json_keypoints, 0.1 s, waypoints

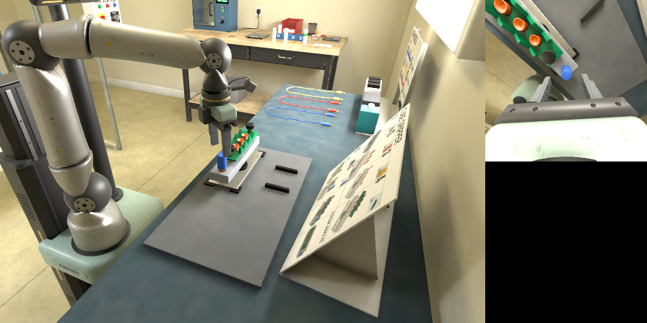R 363 163 148, 4 3 -100, 79 -61 2, 59. Camera 663 -438 529, -31 78 -54, 92 38 2
{"arm": {"points": [358.2, 160.3, 268.3, 331.8, 187.6, 147.7, 394.9, 139.3, 149.1]}}

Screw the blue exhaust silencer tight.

{"arm": {"points": [343.9, 153.0, 296.4, 324.9, 183.4, 175.2, 387.8, 135.1, 179.2]}}
